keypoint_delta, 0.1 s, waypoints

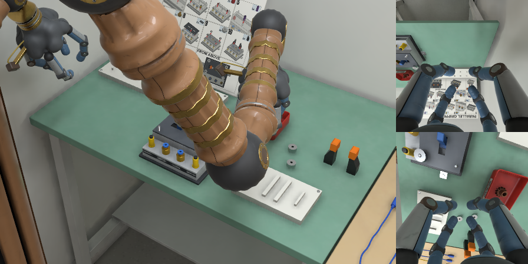R 161 992 1162, 0 100 0, 89 0 45, 37, tips 0 -29 179, 29 0 179, 0 28 179, -28 0 179. L -333 881 1279, 26 88 39, -94 33 -12, 50, tips 0 35 179, 35 0 179, 0 -35 179, -34 0 179. Base. Camera 1102, 0 66 75, 100 0 0

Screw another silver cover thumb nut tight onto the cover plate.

R550500480512500490488500510t500500500i499500500m500500500r500500500 L500500500504499500496502500t500500499i500500500m500500500r500500500 B500500500
